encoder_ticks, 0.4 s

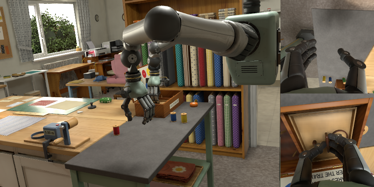R joints 102 29 -122 76 -62 20 50, 629 -221 79, 1 10 -99, 2 99 10, 3, tips 0 -10 144, 23 10 147, 0 11 146, -23 11 146. L joints 127 66 -125 121 -83 12 -41, 427 361 177, -2 0 -100, 100 -5 -2, 59, tips 0 39 145, 23 -37 147, 0 -38 147, -23 -38 147. Torso joints 800. Base. Camera -103 1283 526, 47 -85 -23, -88 -46 -10
3206,2383,663,2912,1341,2270,2613,3,0,-10,144,23,10,147,0,11,146,-23,11,146,3493,2798,625,3428,1107,2189,1581,59,0,39,145,23,-37,147,0,-38,147,-23,-38,147,800,0,0,2048

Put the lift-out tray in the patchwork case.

3205,2384,663,2913,1342,2268,2613,7,0,-12,144,23,13,147,0,13,147,-23,14,146,3493,2798,625,3429,1107,2190,1582,60,0,39,145,23,-38,147,0,-38,147,-23,-38,147,800,0,0,2048
